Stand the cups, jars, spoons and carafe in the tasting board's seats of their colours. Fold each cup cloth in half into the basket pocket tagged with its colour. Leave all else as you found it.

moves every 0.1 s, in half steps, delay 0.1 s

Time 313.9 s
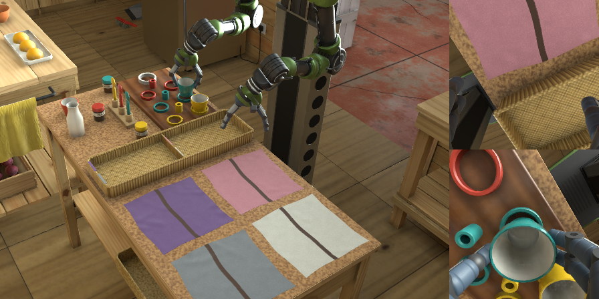C538 R472775708499600500600501509056t500460645i512533646m488534647e534733782 L528766625495600498400495492126t500575645i512426647m488426647e605732689

hold
hold
R500500500
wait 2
R498506502
R495512506
R495518506
R498518504
R498518502
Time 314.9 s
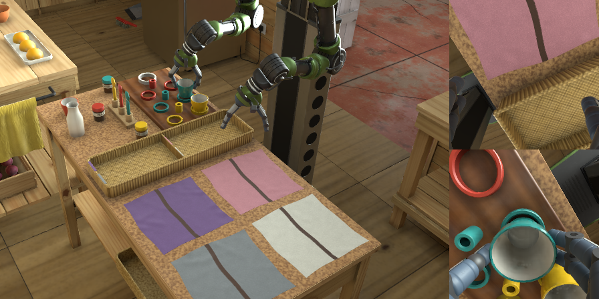C538 R472777709500600500600500509056t500460645i512533646m488534647e535733782 L528766625495600498400495492126t500575645i512426647m488426647e605732689

R500516500
R500516500
R500512500
R500508500
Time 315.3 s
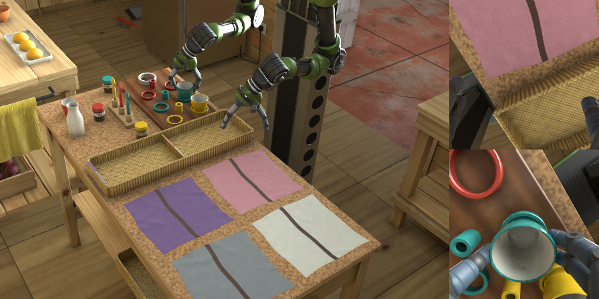C538 R472779709500600500600500509056t500460645i512533646m488534647e536732782 L528766625495600498400495492126t500575645i512426647m488426647e605732689

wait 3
Rt500506500i500495500m500495500
Rt500501500i500500501m500500501
Rt500499500i500502500m500502500
Rt500497500i500503500m500503500
Rt500496500i500504499m500504499
Rt500492500i500510500m500510500
